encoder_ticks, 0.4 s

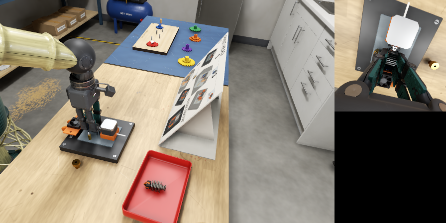R joints 136 10 58 103 134 65 57, 628 124 66, 0 0 -100, 22 -98 0, 21. Torso joints 422. Camera 1025 -255 573, -26 71 -65, 91 41 8
3592,2165,2703,3221,3567,2791,2692,21,422

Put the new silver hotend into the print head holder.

3588,2164,2701,3222,3564,2786,2693,12,422
